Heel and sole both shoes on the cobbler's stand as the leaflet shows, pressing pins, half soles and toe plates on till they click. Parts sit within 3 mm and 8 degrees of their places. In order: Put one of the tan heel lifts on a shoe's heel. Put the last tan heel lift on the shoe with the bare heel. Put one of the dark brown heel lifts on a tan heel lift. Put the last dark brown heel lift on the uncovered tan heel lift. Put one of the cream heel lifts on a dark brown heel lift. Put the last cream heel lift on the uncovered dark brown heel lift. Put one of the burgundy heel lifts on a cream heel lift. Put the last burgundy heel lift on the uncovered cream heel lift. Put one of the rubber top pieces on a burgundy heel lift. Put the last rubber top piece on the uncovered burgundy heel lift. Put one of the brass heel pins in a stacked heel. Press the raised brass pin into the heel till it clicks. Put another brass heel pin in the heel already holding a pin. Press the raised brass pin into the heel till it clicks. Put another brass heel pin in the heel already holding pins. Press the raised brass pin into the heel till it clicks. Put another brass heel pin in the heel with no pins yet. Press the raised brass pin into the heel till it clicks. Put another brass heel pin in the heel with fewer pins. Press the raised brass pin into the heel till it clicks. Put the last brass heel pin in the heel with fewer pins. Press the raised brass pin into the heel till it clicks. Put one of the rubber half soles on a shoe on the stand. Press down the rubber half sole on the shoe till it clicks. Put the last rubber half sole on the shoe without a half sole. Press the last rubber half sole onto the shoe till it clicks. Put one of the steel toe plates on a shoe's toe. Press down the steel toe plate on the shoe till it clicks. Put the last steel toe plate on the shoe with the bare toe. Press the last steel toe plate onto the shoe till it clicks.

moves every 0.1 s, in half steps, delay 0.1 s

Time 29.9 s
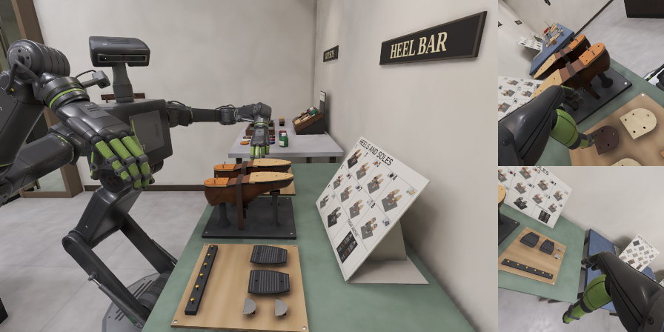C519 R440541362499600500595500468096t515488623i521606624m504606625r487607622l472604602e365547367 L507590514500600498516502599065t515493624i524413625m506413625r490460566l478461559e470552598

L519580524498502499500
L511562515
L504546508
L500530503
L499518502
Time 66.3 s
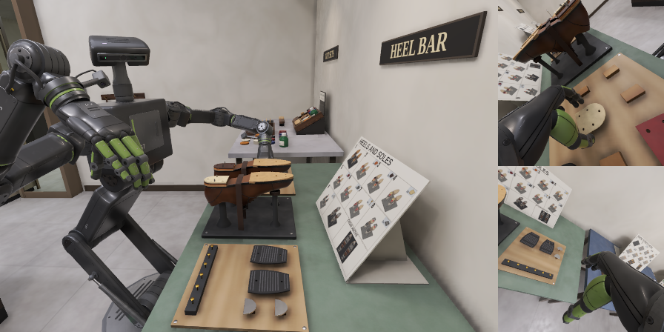C519 R440541362499600500595500468096t515488623i521606624m504606625r487607622l472604602e365547367 L511610540500600498509502600065t515493624i523413626m506413625r490460566l478461559e458552609

hold
hold
hold
L498498499
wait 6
L498504499
L498510499500498500500
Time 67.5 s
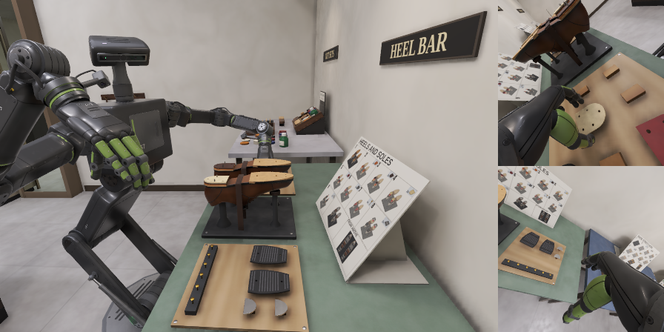C519 R440541362499600500595500468096t515488623i521606624m504606625r487607622l472604602e365547367 L511610539500600498509502600065t515493624i523413626m506413625r490460566l478461559e459552609

L497514500
L497514500
L497510500
L499506502
hold
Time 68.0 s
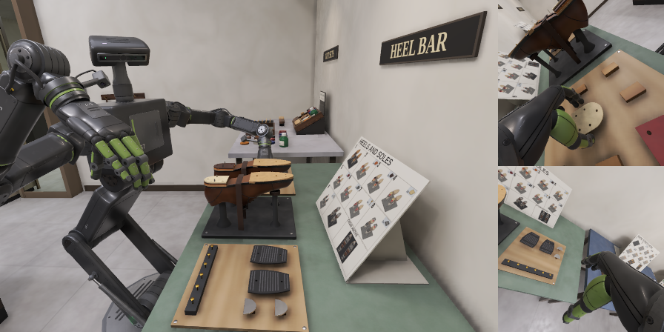C519 R440541362499600500595501468096t515488623i521606624m504606625r487607622l472604602e365547367 L511614539500600498508502600065t515493624i523413626m506413625r490460566l478461559e459553609

hold
hold
Lt500489500i500510500m500511500
hold
Lt500495500i500509500m500505500
Lt500499500i500500499
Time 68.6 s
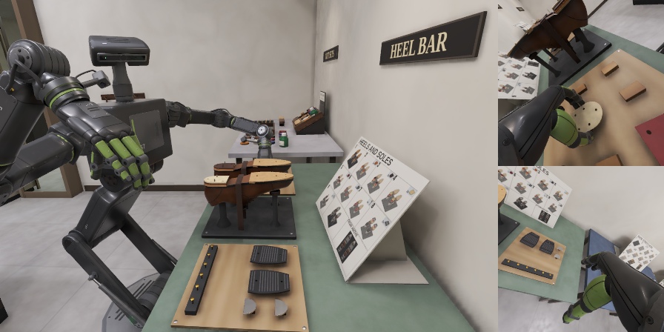C519 R440541362499600500595501468096t515488623i521606624m504606625r487607622l472604602e365547367 L511614539500600498508502600053t515488625i523420626m506420626r490460566l478461559e459554609

Lt500494499i500501499m500502499r500500498l500500498
Lr500500497
Lt500493499i500502500m500503499r500500497l501500497
Lt500494500i500503500m500504499r500500497
Lr500500497l501499498
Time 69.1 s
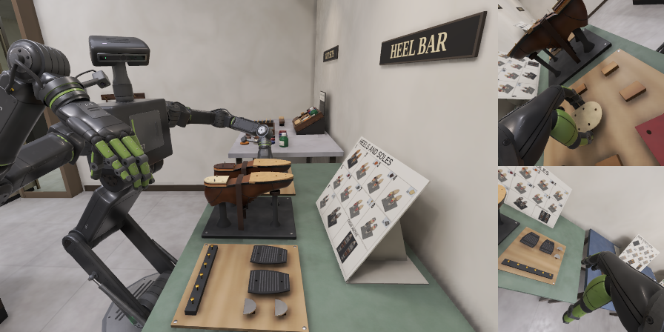C519 R440541362499600500595501468096t515488623i521606624m504606625r487607622l472604602e365547367 L511614539500600498508502600053t515488624i524419625m506420625r490460563l478461557e459554609

Ll500499498
hold
L498486499r500499498l500500498
L498466499
L492442491
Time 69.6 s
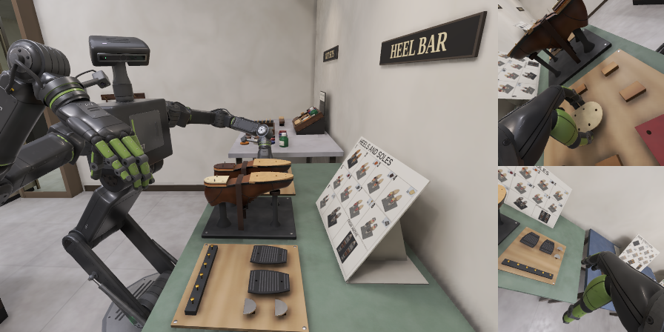C519 R440541362499600500595501468096t515488623i521606624m504606625r487607622l472604602e365547367 L511612539500600498508502600053t515488624i524420625m506420625r490459560l479460554e459553609

L481426473
L470418454
L462418442500502500500
L457418436
L456416434
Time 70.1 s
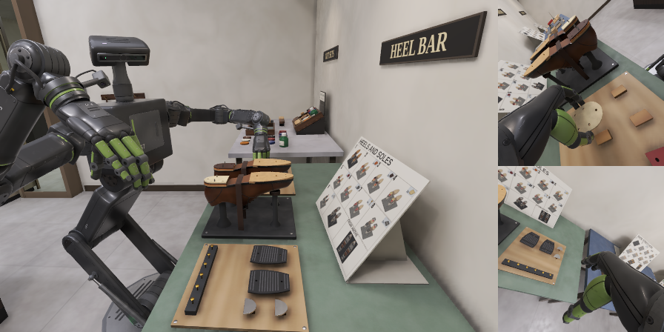C519 R440541362499600500595501468096t515488623i521606624m504606625r487607622l472604602e365547367 L506594530501600498508502600053t515488624i524420625m506420625r490459559l479460553e460549609

L456416437e528480476
L457416436e533476470
L455426432498502499500e535478467
L451440425e541486454
L444458417e544490448
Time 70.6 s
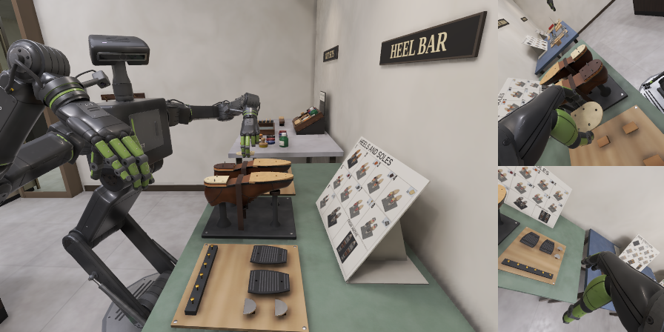C519 R440541362499600500595500468096t515488623i521606624m504606625r487607622l472604602e365547367 L493571509502600498509502600053t515488624i524420625m506420625r490459559l479460553e470543599

L439478410
L441494412498500499500t501493500r500499500
L447498420
L459504440
L472512461
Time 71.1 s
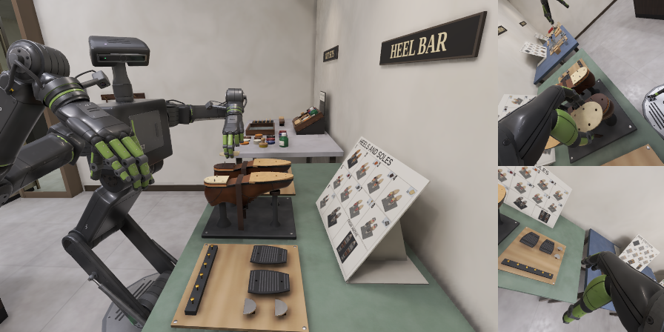C519 R440541361499600500595501468096t515488623i521606624m504606625r487607622l472604602e365547367 L479567488502600498509502600053t515488625i524420625m506420625r490458559l479460553e479542585

L485516480
L494518495
L499514502
hold
hold
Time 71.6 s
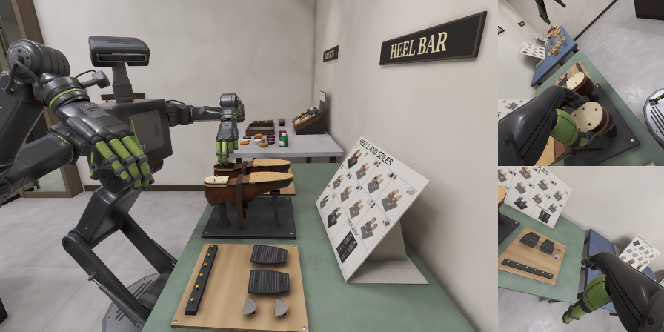C519 R440541362499600500595500468096t515488623i521606624m504606625r487607622l472604602e365547367 L476572482502600498509502600053t516488625i524420625m506420625r490458559l479460553e482544580

hold
hold
L499498504
hold
L499498504
hold
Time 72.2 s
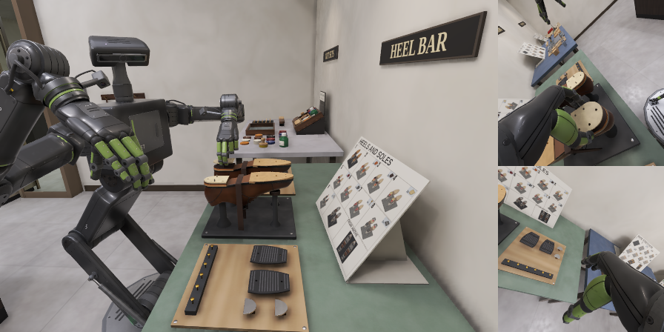C519 R440541362499600500595501468096t515488623i521606624m504606625r487607622l472604602e365547367 L476572482502600497509502600053t516488625i524420625m506420625r490458559l479460553e481544580

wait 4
L500502503502502501500
L500504503505504504500
L499508502
L500508500
L499510502
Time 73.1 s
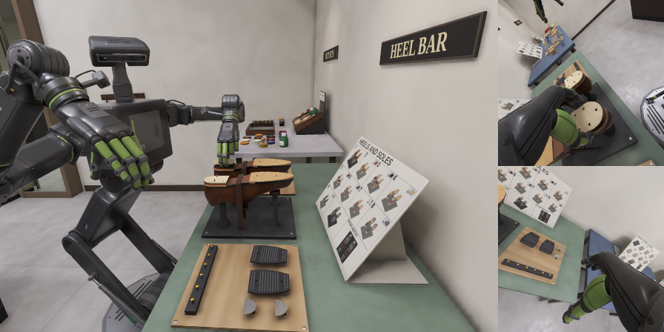C519 R440541361499600500595501468096t515488623i521606624m504606625r487607622l472604602e365547367 L476573482500600500511500599053t516488625i524420625m506420625r490458559l479460553e482545579

L497508503
L497506503
L500504503
hold
L497500503
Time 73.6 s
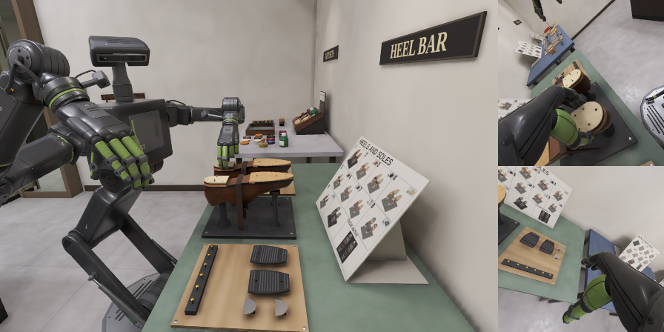C519 R440541362499600500595500468096t515488623i521606624m504606625r487607622l472604602e365547367 L476575482500600499511500599053t516488625i524420625m506420625r490458559l479460553e482546579

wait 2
Lt500495500i499502500m500502500
L500500503t500498500i500501500m500501500
Lt500501500i500499500m500499500
Lt500503500i500497500m500497500
Lt500505500i500495500m500495500
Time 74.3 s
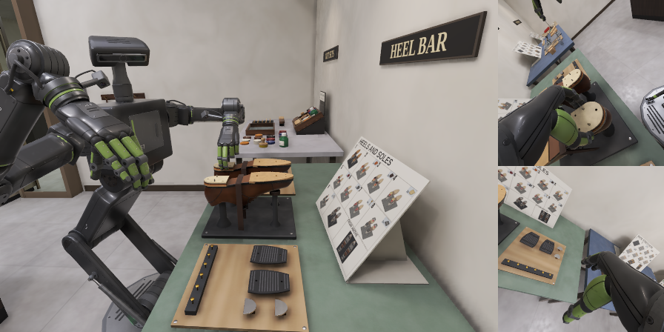C519 R440541361499600500595500468096t515488623i521606624m504606625r487607622l472604602e365547367 L476575482500600500511500599056t515490625i524418625m506418625r490458559l479460553e482546579

hold
Lt500502500r500500502l500500502
Lm500499500r500501505l500500503
Ll500500503
Lr500502503l500500503
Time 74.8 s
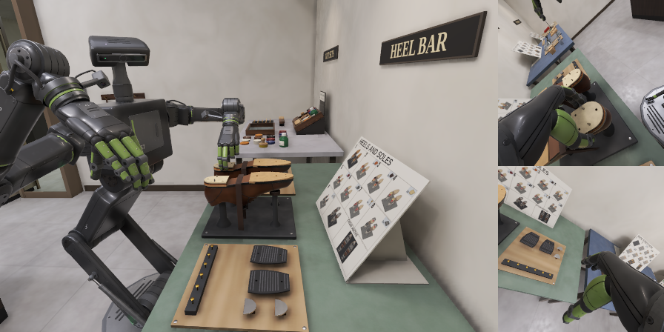C519 R440541362499600500595500468096t515488623i521606624m504606625r487607622l472604602e365547367 L476576482500600500511500599063t515493625i524414625m506414625r490459563l478460556e482546579

L497494503r500500502
L497478503r500500502l500500502
L499464507
L502466520
L505472538l501501501
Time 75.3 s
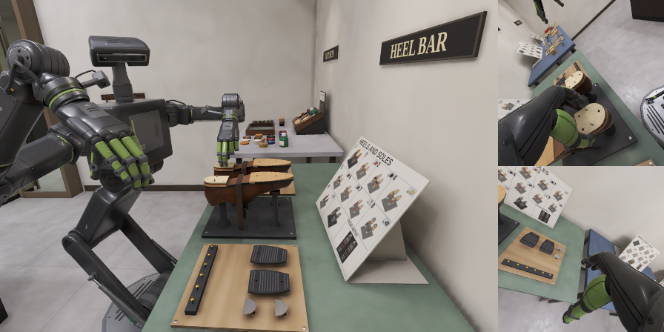C519 R440541361499600500595501468096t515488623i521606624m504606625r487607622l472604602e365547367 L476571483500600499511501599064t515493625i524414625m506414625r490460566l478460559e482544579

L509482565e474488556
L511490584e460490576
L512500598
L512510604500498500500
L512524601
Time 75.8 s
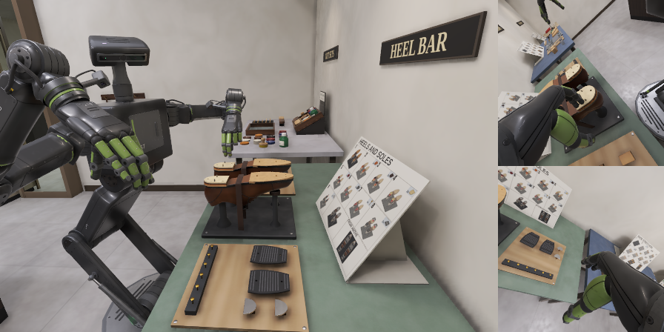C519 R440541362500600500595500468096t515488623i521606624m504606625r487607622l472604602e365547367 L479569506501600499510501599064t515493625i524414625m506414625r490460566l479461560e469542601

L512536598
L511546593
L509552589499500502500
L509554586
L511556587
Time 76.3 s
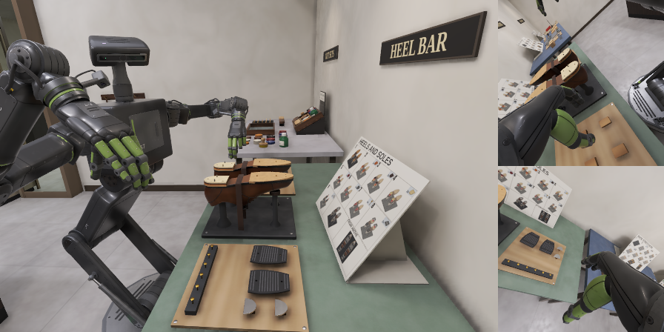C519 R440541362500600500595500468096t515488623i521606624m504606625r487607622l472604602e365547367 L482580528500600498510502599064t515493625i524414625m506414625r490460566l479461560e452542616

L511556587
L511556587
L512558586
L512558583
L511556574
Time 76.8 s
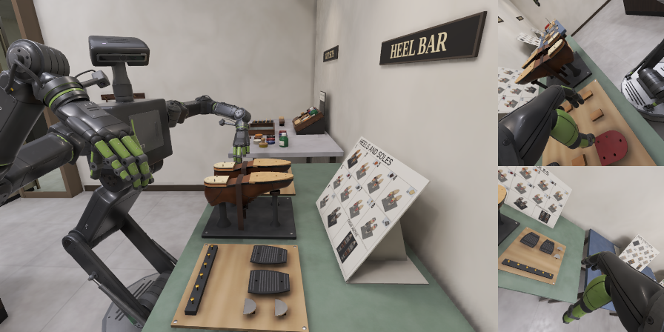C519 R440541362500600500595500468096t515488623i521606624m504606625r487607622l472604602e365547367 L485597554500600498510502599064t515493625i524414625m506414625r490460566l479461560e435536624

L510552560
L506546536
L502536517
L501526506
L499518502500498500500
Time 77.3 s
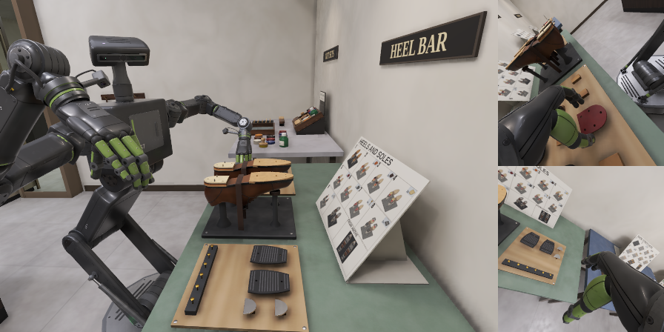C519 R440541362499600500595500468096t515488623i521606624m504606625r487607622l472604602e365547367 L487608563500600498510502599064t515493625i524414625m506414625r490460566l479461560e434536625

L498508499
hold
L500498500
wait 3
L501500498
L500500497
hold
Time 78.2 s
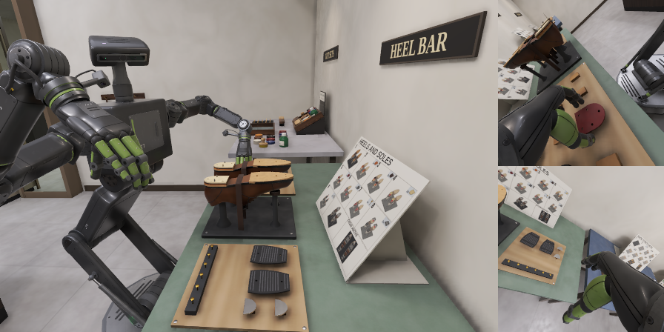C519 R440541362500600500595500468096t515488623i521606624m504606625r487607622l472604602e365547367 L487610563500600498509502600064t515493625i524414625m506414625r490460566l479461560e434536625

hold
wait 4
L501504498500504500500
L500510497500506500500
L500512497
L500512500500502500500
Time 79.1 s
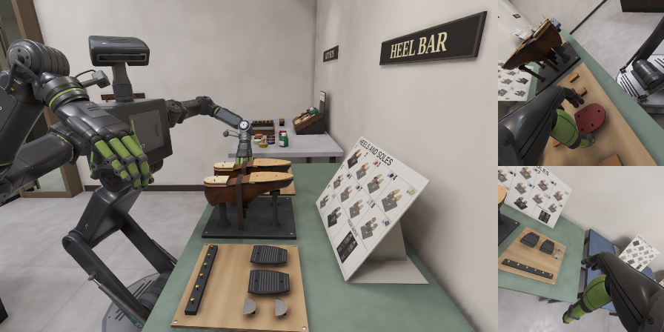C519 R440541362500600500595500468096t515488623i521606624m504606625r487607622l472604602e365547367 L487611562500600498511502599064t515493625i524414625m506414625r490460566l479461560e435537624

L500510500
L500506500
hold
hold
hold
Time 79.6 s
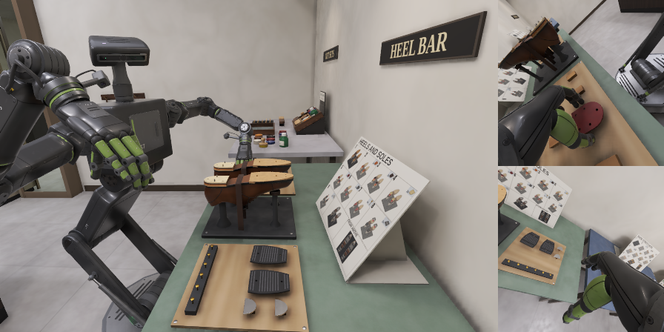C519 R440541362499600500595500468096t515488623i521606624m504606625r487607622l472604602e365547367 L487614562500600498512502599064t515493625i524414625m506414625r490460566l479461560e436538624

Lt500489500i500510500m500510500
hold
Lt500499500i500501500m500501500
Lt500496500i499500500m500500499r500500498l500500498
Lt500496499r500500497
Lt500495500i500503500m500503500l500500497
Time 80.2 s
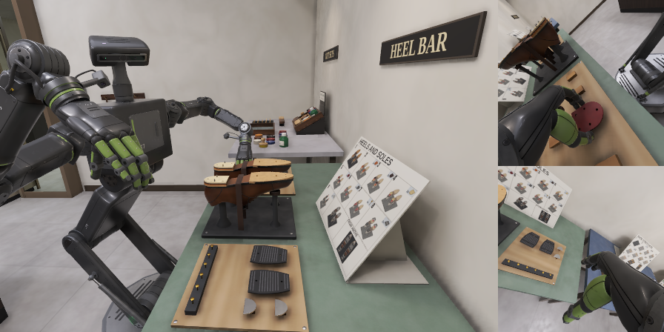C519 R440541362499600500595500468096t515488623i521606624m504606625r487607622l472604602e365547367 L487614562500600498512502599053t515488625i523419625m506419625r490460565l479461558e436538624

Li500504500m500504500r500500497
Lt500495500r500500497l501499498
Lt500494499l500499498
L500488500r500499498l500499498
L498466499
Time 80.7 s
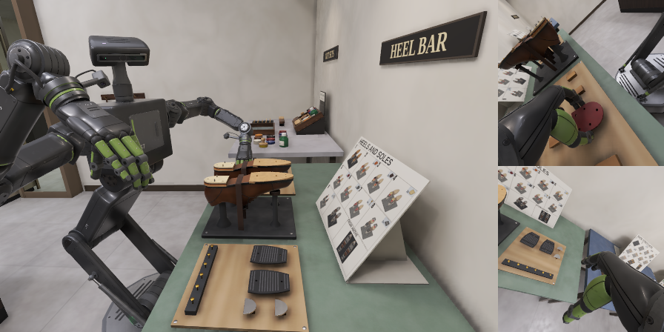C519 R440541362499600500595500468096t515488623i521606624m504606625r487607622l472604602e365547367 L487613562500600498512502599052t515488624i523420626m507420625r490459560l479460555e436538624

L497448487
L496438468
L492432444
L489432423
L488434414
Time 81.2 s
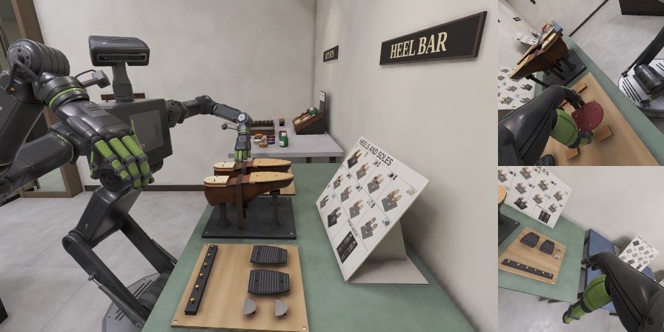C519 R440541362500600500595500468096t515488623i521606624m504606625r487607622l472604602e365547367 L485597550500600498512502599052t515488624i523420626m507420625r490459560l479460554e437537624

L488436412
L489436410
L491436411499498502500e564512467
L491434411e569508458
L489432410
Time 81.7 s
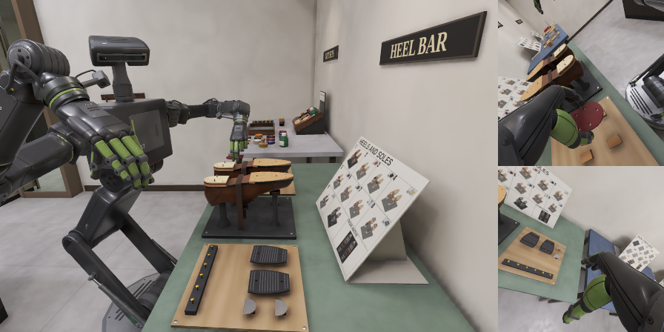C519 R440541362499600500595500468096t515488623i521606624m504606625r487607622l472604602e365547367 L483579526500600498512502599052t515488624i523420626m507420625r490459560l479460554e453542615

L486438410
L487446406
L487460400
L486472395499498502500
L486484392e564492408
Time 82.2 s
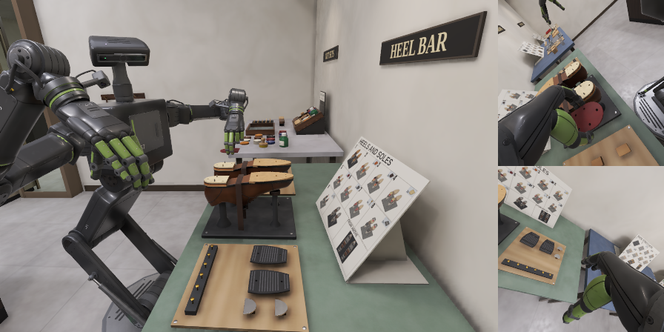C519 R440541362499600500595501468096t515488623i521606624m504606625r487607622l472604602e365547367 L480567499499600498511502599052t515488624i523420626m507420625r490459560l479460554e474543595

L483494392
L483500392
L483502392
L485502393
L485502393497498500500
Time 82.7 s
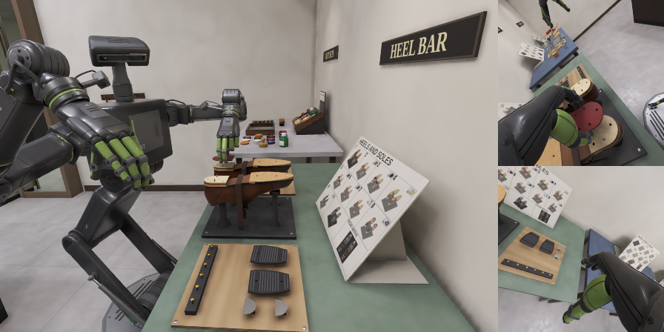C519 R440541361499600500595501468096t515488623i521606624m504606625r487607622l472604602e365547367 L476567472498600498511502599052t515488624i523420626m507420625r490459560l479460554e485541572

L485502399e514486399
L487500409
L491504430
L495512456
L498516480
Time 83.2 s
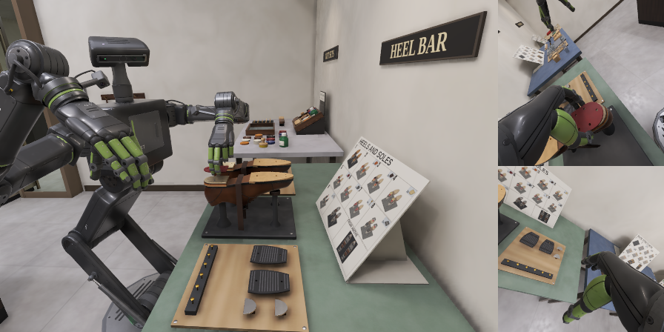C519 R440541361500600500595500468096t515488623i521606624m504606625r487607622l472604602e366547367 L473569447498600498510502599052t515488624i523420626m507420625r490459560l479460554e488539545

L498516496
L499512502
hold
L500500503
hold
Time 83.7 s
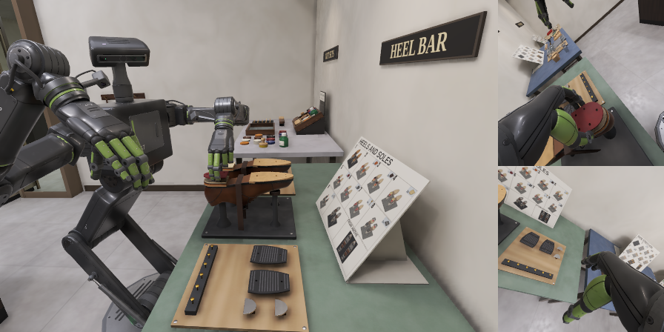C519 R440541362499600500595500468096t515488623i521606624m504606625r487607622l472604602e366547367 L473571446498600497510503599052t515488624i523420626m507420625r490459560l479460554e488541544

hold
hold
hold
L498498506
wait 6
L499500502
L499502502499500502500
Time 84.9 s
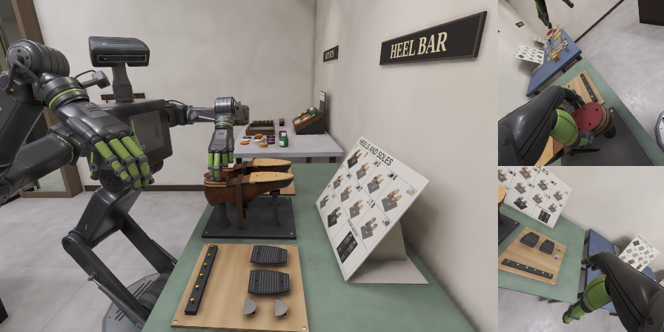C519 R440541361499600500595500468096t515488623i521606624m504606625r487607622l472604602e366547367 L473571446498600497510503599052t515488624i523420626m507420625r490459560l479460554e488541545

L497506503
L499508504
L500508503
L500508503
hold
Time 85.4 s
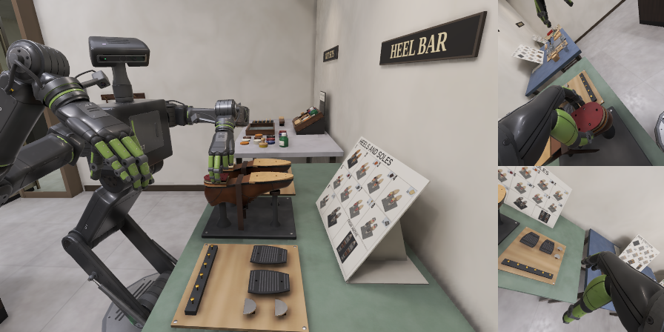C519 R440541362499600500595501468096t515488623i521606624m504606625r487607622l472604602e366547367 L473574446497600497510503599052t515488624i523420626m507420625r490459560l479460554e488543545

L497500503t500494500i500504500m500504500r499499499
hold
hold
hold
Lt500499500i500500499m500500499
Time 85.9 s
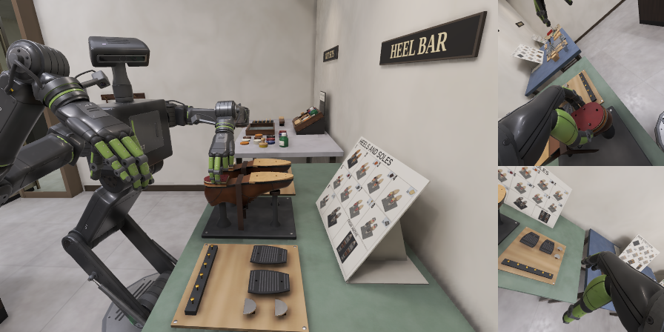C519 R440541361499600500595501468096t515488623i521606624m504606625r487607622l472604602e366547367 L473574446497600497510503599047t515485624i523422626m507423626r490458559l479460554e488543545

Lt500501500i500498500m500498500r500500501
Lt500503500i500496500m500496500
Lt500504500i500495500m500495500
Lt500507500i500493500m500493500r500500502l500501502
Lt500505500i500495500m500495500r500501504l500501504
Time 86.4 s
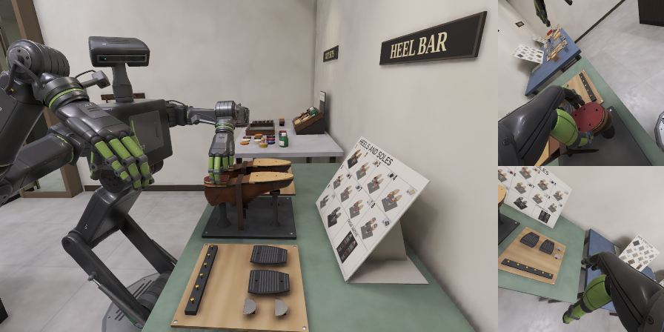C519 R440541362499600500595500468096t515488623i521606624m504606625r487607622l472604602e366547367 L473574446497600497510503599055t515488624i524418626m507418625r490458560l479460554e488543545

Lt500502500i500498500m500498500r500502503l500501504
Lr500502503
Lr500500502l500500502
L499494504r500500502
L499478504
